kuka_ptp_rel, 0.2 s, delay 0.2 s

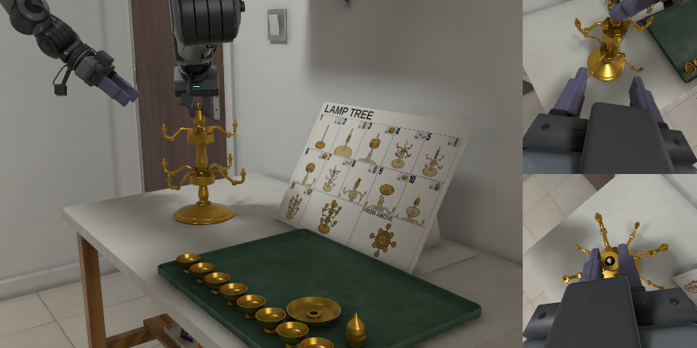R joints 7 -4 -53 78 4 -44 5, 418 183 258, 47 48 -74, 71 -70 0, 24. L joints -3 80 -60 109 5 10 41, 315 313 289, 47 -60 -64, -79 -62 0, 60. Torso joints 760. Base. Camera -497 -855 450, 71 66 -25, 67 -74 -2

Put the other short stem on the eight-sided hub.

R: PTP_REL {A1 0.07, A2 -0.16, A3 -0.01, A4 -0.87, A5 0.00, A6 0.70, A7 0.03}
R: GRIP(0.2)
